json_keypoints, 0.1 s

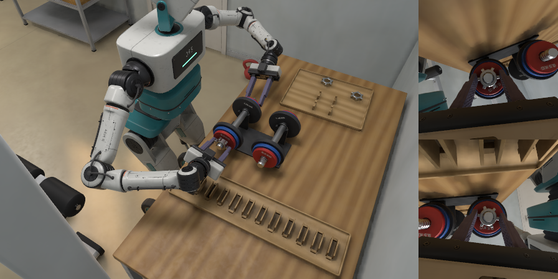R 372 -172 86, -8 91 -42, -97 2 24, 55. L 379 101 84, 8 -90 -42, 97 -2 23, 55. Base. Camera 713 -832 988, -33 56 -76, 87 49 -1
{"right": {"points": [380.9, -281.1, 135.4, 408.1, -173.2, 76.6, 334.9, -171.4, 94.5]}, "left": {"points": [369.9, 209.6, 134.5, 415.9, 100.2, 92.8, 342.5, 101.9, 75.5]}, "base": [0.0, 0.0, 0.000]}

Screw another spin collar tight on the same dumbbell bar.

{"right": {"points": [387.5, -280.5, 133.8, 401.9, -172.5, 73.8, 341.4, -170.4, 98.9]}, "left": {"points": [362.6, 209.9, 132.9, 409.0, 100.1, 97.2, 348.1, 102.1, 72.6]}}
